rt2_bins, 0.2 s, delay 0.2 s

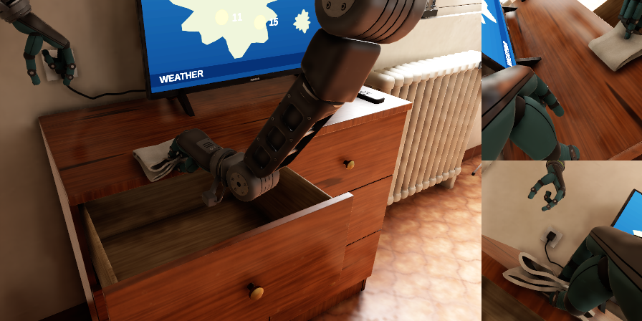R 111 13 879, 57 52 -63, 46 44 77, 0, tips 15 35 124, 16 56 127, 6 43 71, -10 40 63. L 223 280 1033, -9 15 -98, -45 87 18, 28, tips 15 -17 125, 15 -77 126, 6 -43 74, -10 -40 66. Base. Camera -633 -86 1278, 88 -5 -48, -6 -100 0

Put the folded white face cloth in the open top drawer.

0 117 125 145 125 131 136 255 128 129 128 128 127 128 128 128 127 128 129 127 128 128 128 128 128 128 181 128 128 128 128 128 128 128 128 128 128 128 128 128 128 128
